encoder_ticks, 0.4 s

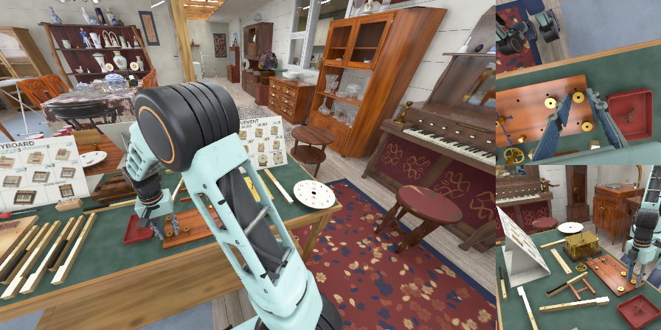R joints -28 28 3 104 -2 48 32, 447 247 39, 0 0 -100, 0 100 0, 38. Torso joints 230. Base. Camera 2 103 603, 76 -30 -58, -37 -93 0
1726,2368,2081,3226,2028,2597,2410,38,230,0,0,2048

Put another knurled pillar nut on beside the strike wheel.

1726,2368,2081,3226,2028,2597,2410,14,230,0,0,2048
